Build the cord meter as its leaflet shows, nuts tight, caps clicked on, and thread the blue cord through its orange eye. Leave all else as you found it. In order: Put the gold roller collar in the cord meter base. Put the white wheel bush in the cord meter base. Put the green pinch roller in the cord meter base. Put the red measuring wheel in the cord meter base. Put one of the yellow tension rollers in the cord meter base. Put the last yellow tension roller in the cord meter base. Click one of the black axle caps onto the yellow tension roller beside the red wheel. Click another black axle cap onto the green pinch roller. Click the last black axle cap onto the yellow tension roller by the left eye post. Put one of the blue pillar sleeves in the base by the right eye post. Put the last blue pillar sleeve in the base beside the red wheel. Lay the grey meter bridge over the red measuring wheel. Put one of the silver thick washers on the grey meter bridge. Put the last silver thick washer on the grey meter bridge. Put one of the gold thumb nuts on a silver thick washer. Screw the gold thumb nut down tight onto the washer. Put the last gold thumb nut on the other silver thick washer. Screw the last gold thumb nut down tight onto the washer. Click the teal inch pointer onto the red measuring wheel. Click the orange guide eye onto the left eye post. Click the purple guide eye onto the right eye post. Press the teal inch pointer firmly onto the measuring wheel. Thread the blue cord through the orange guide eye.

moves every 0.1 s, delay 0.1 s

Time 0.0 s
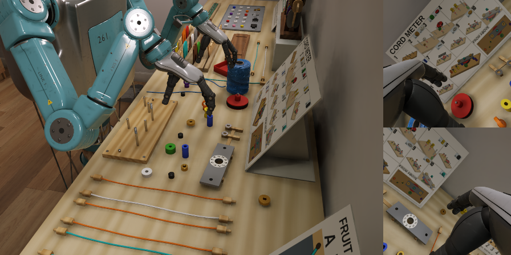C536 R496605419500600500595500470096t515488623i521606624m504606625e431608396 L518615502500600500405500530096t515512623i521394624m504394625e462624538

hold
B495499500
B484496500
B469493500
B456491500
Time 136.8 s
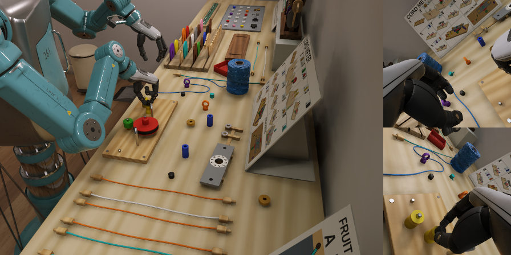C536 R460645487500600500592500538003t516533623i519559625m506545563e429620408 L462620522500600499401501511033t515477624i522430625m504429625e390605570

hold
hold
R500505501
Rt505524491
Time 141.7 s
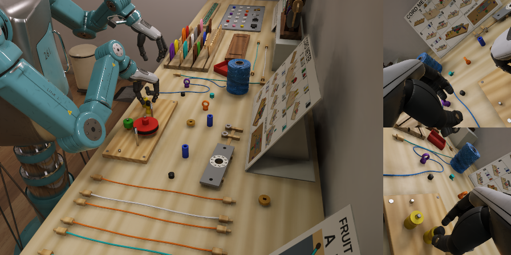C536 R460644487500600500592500539012t516528624i516566625m506544568e430620409 L462620522500600499401500511033t515477624i522430625m504429625e390605570

R500499500m500500505
hold
Rt500499500m500500502
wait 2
R500499501
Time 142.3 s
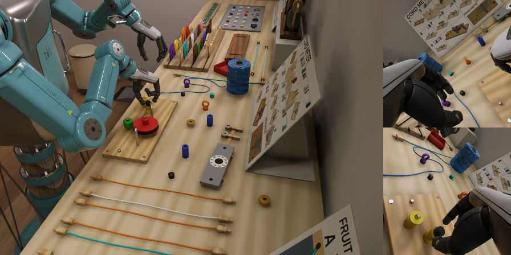C536 R460644487500600500592500539015t515526624i515569626m507543574e430619409 L462620522500600499401500511033t515477624i522430625m504429625e390605570

hold
R500500500
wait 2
R500494500
R500487500
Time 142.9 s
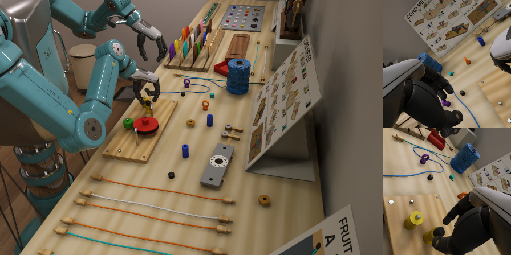C536 R460643488500600500592500539015t515526624i515569626m507543574e430619409 L462620522500600499401500511033t515477624i522430625m504429625e390605570

R501481498
R504479495t500499500
R511483487
R517489478499499500500t500499500
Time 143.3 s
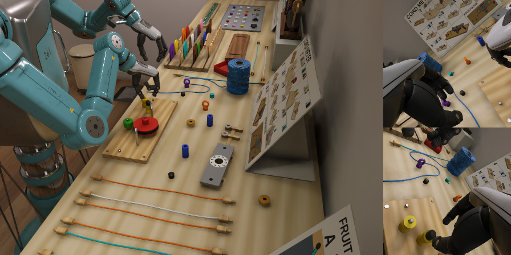C536 R461636487500600500592500539015t515526624i515569626m507543574e432618410 L462620522500600499401500511033t515477624i522430625m504429625e390605570

R521494473499498500500
R523496471500498500500
R523497471e509494471
R522498471500499500500
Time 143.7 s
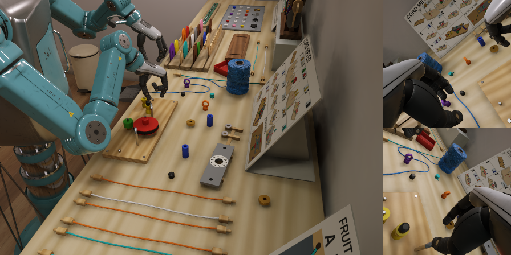C536 R469633476500600500591500541016t515525624i515569626m507543574e435617401 L462620522500600499401500511033t515477624i522430625m504429625e390605570

R521498471500498500500
R519499470
R513501467500499500500
R507504465500499500500
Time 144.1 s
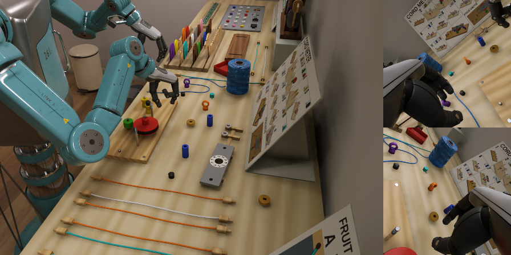C536 R479632464500600500590500543016t515525624i515569626m507543574e437614389 L462620522500600499401500511033t515477624i522430625m504429625e390605570

R503505464
R502505464499499500500
R502505464
R502506464500499500500
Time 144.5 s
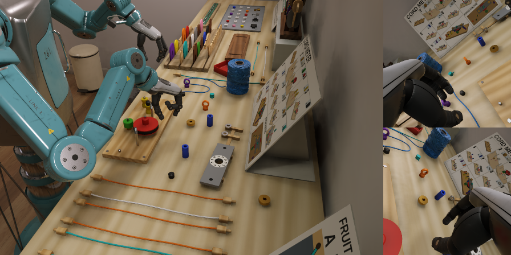C536 R481634450500600500590500544016t515525624i515569626m507543574e434613375 L462620522500600499401500511033t515477624i522430625m504429625e390605570

R503506464
R503505463500499500500
R503505463
R502505463500499500500
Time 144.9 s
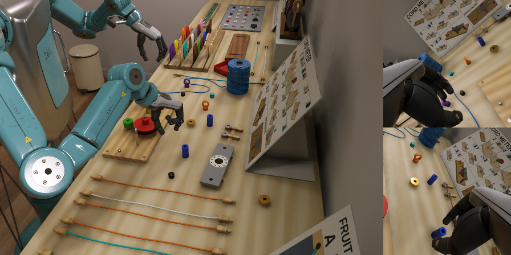C536 R482636433500600500589500545016t515525624i515569626m507543574e427609360 L462620522500600499401500511033t515477624i522430625m504429625e390605570

R502505463500499500500
R502506464500499500500e485477470
R503511469e487480476
R502516477
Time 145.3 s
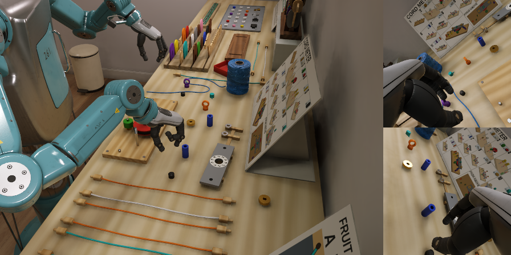C536 R483638417500600500588500547016t515525624i515569626m507543574e421600346 L462620522500600499401500511033t515477624i522430625m504429625e390605570

R501522487
R501524495
R500520499
R500513501
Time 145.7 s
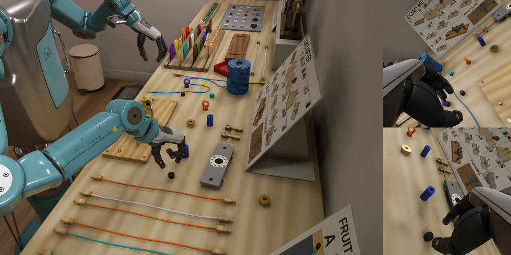C536 R484647411500600500588500547016t515525624i515569626m507543574e416598343 L462620522500600499401500511033t515477624i522430625m504429625e390605570

R500507501
hold
hold
hold
